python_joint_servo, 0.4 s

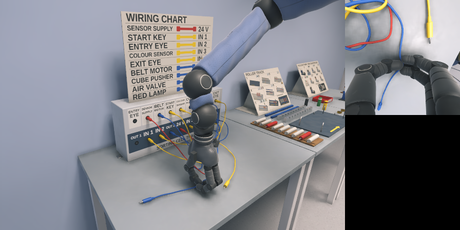R joints 77 37 -118 111 -59 -22 -8, 573 -183 8, 0 -1 -100, -98 20 0, 0, tips 0 -10 159, 15 6 160, -15 4 159. Torso joints 847. Base. Camera 294 329 493, 58 -74 -36, -79 -61 -1
arm.servo_j([1.346, 0.648, -2.065, 1.932, -1.036, -0.388, -0.140])
arm.gripper.move(0.000)
arm.move_thumb(0.000, -0.010, 0.159)
arm.move_index(0.015, 0.006, 0.160)
arm.move_middle(-0.015, 0.004, 0.159)
torso.move(0.847)
base.move(0.000, 0.000, 0.000)

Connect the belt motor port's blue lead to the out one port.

arm.servo_j([1.343, 0.653, -2.067, 1.933, -1.033, -0.392, -0.145])
arm.move_thumb(0.000, 0.000, 0.152)
arm.move_index(0.015, -0.003, 0.155)
arm.move_middle(-0.015, -0.003, 0.156)
